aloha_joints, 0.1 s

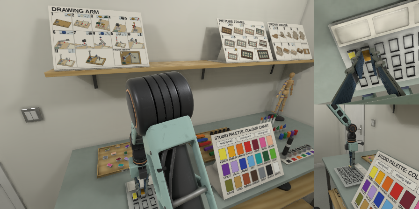R joints -14 25 -12 118 8 38 -3, 451 26 48, 0 0 -100, 0 -100 0, 18. Torso joints 343. Base. Camera 8 105 667, 87 -30 -39, -33 -95 0
[-0.240, 0.431, -0.208, 2.054, 0.135, 0.670, -0.055, 0.13, 0.343, 0.000, 0.000, 0.000]

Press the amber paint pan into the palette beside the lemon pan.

[-0.240, 0.434, -0.207, 2.055, 0.136, 0.664, -0.054, 0.06, 0.343, 0.000, 0.000, 0.000]
